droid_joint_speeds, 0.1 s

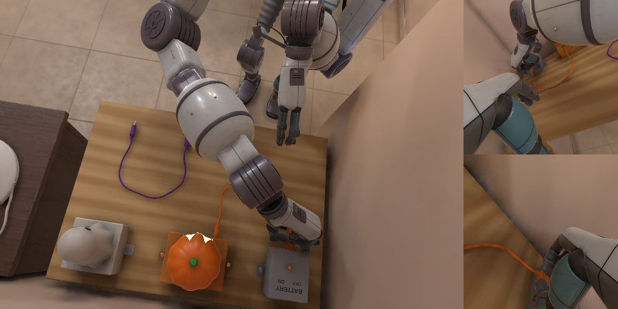R joints 91 7 -60 74 68 -56 -58, 834 251 37, 43 17 -89, -18 98 11, 4, tips 25 40 133, 27 73 135, 9 56 79. L joints 37 -1 -28 141 -39 -111 30, 542 101 63, 15 8 -99, -87 -46 -17, 119, tips 21 14 152, 30 -130 154, 6 -130 154. Torso joints 366. Base. Camera 935 65 793, -31 -5 -95, -41 91 9

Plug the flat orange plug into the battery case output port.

[0.03, -0.04, 0.01, -0.10, 0.03, 0.00, -0.06, 1.00, 0.000, 0.000, 0.000, 0.000, 0.000, 0.000, 0.000, 0.000, 0.000, 0.00, 0.00, 0.01, -0.01, 0.01, 0.00, 0.00, 0.00, 0.000, 0.000, 0.000, 0.000, 0.000, 0.000, 0.000, 0.000, 0.000, 0.000, 0.000, 0.000, 0.00]
